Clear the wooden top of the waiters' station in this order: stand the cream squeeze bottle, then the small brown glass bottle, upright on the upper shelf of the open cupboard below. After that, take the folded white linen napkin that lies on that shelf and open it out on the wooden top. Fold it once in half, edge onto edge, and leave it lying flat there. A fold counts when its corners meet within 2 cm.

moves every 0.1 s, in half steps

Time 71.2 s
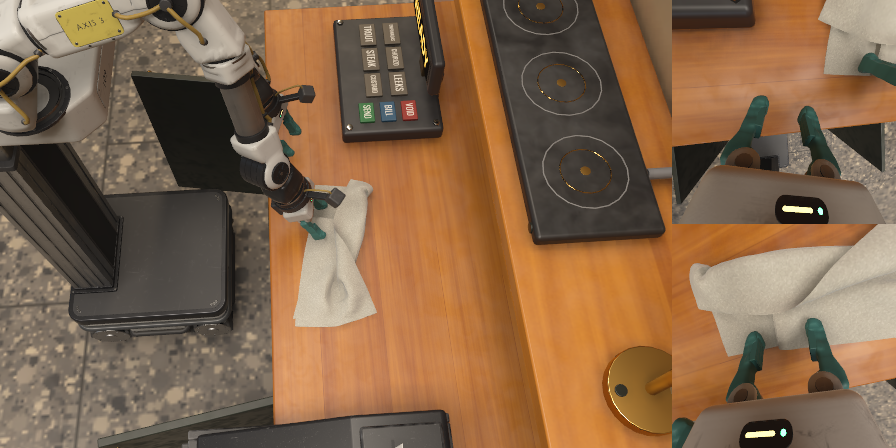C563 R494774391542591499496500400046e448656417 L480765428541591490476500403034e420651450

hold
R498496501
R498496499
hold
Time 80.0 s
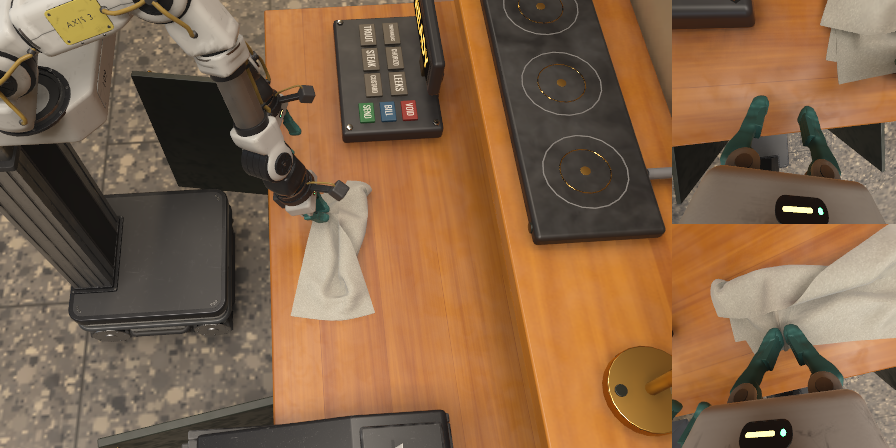C563 R496767391542591499496500400001e445650414 L480765428541591490476500403034e420651450

hold
hold
hold
hold
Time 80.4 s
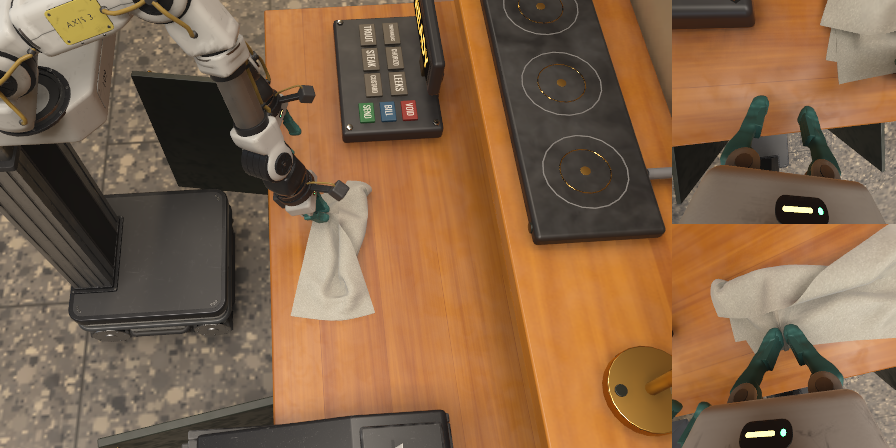C563 R496767391542591499496500400001e445650414 L480765428541591490476500403034e420651450

hold
hold
R509464504499498490500
R523430506498496480500
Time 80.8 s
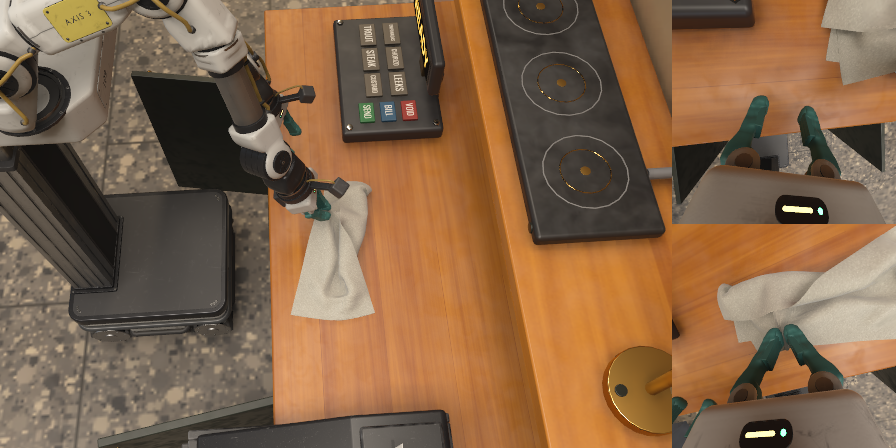C563 R497762391546589499497500400001e445648415 L481765428541591490476500403034e420651450

R534414509499494475500
R540420509499494475500
R553428510500494477500
R563438509500496477500
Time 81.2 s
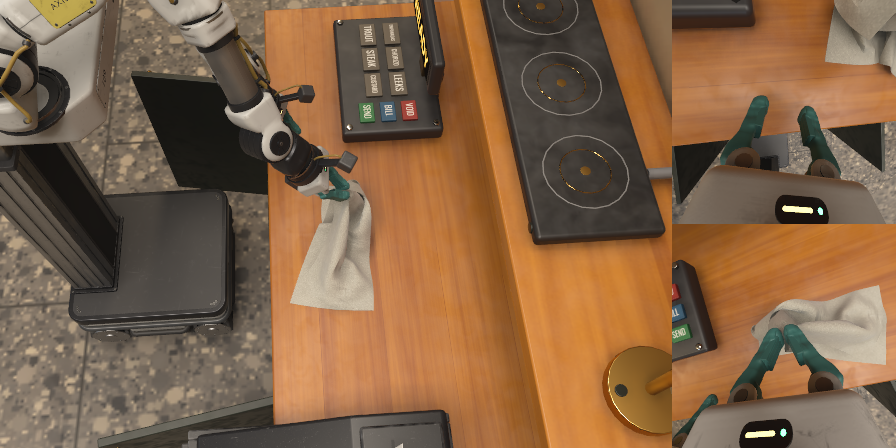C563 R507747392560580500501500400001e440641418 L480765428541591490476500403034e420651450

R570448511500496477500
R572460512500496479500
R574476512499496482500
R576494511500498485500
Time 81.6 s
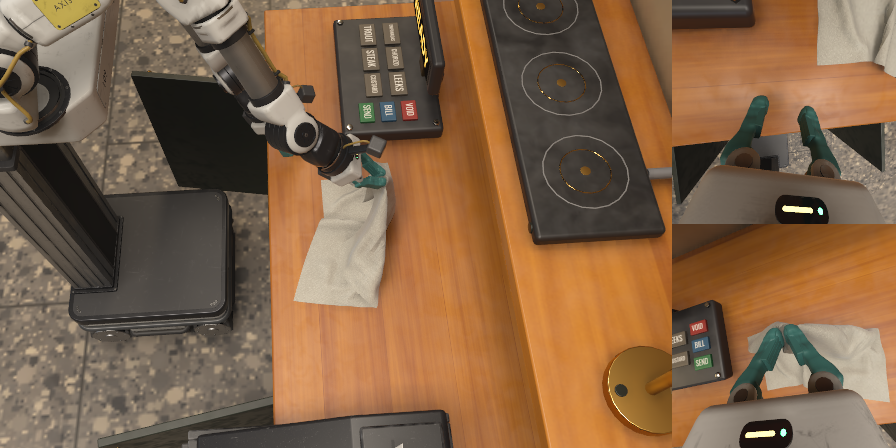C563 R522741394570571502503500400001e441642419 L480765428541591490476500403034e420651450

R576512511500500487500
R576526509501500489500
R569540509500500492500
R563550509500500494500
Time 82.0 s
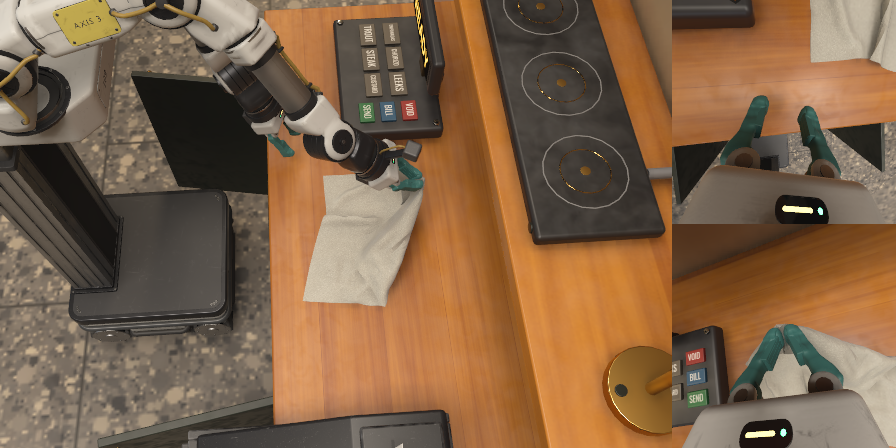C563 R538747396574567502503500400001e447655416 L480765428541591490476500403034e420651450

R554560507
R547568505
R543574506500500500500
R537572506498500501539
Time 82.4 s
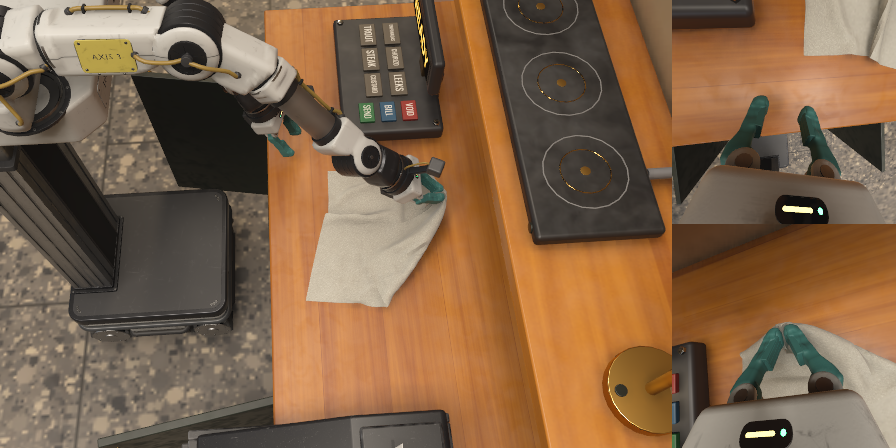C563 R549761397574567503504500400001e451673410 L480765428541591490476500403034e420651450

R521544500
hold
R498498501
hold
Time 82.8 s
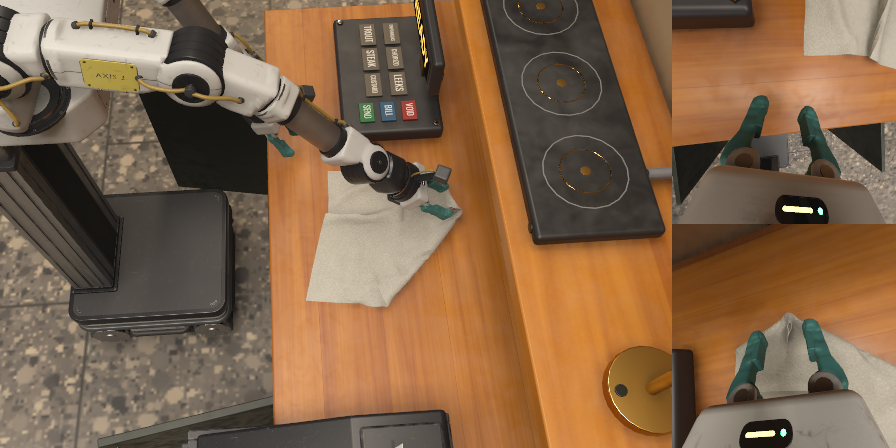C563 R551765397574567502503499400040e451682406 L480765428541591490476500403034e420651450

hold
hold
hold
R492492500
